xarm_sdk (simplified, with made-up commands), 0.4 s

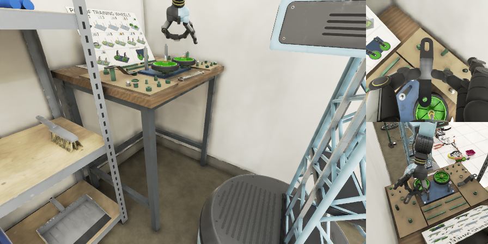R 696 -349 946, 30 -45 -84, -81 -58 2, 22, tips 0 -26 158, 30 104 172, 0 19 160, -30 104 172. Base. Camera 149 586 1012, 40 -78 -49, -88 -48 3
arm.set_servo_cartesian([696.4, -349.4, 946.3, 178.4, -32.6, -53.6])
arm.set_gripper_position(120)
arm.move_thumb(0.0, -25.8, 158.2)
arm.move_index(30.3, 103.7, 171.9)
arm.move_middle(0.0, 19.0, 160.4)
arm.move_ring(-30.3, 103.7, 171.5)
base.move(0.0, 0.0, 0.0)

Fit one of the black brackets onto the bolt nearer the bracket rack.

arm.set_servo_cartesian([682.9, -326.3, 958.2, 178.4, -36.5, -38.1])
arm.set_gripper_position(39)
arm.move_thumb(0.0, -21.9, 157.0)
arm.move_index(30.3, 103.6, 172.0)
arm.move_middle(0.0, 13.2, 157.5)
arm.move_ring(-30.3, 103.5, 171.6)
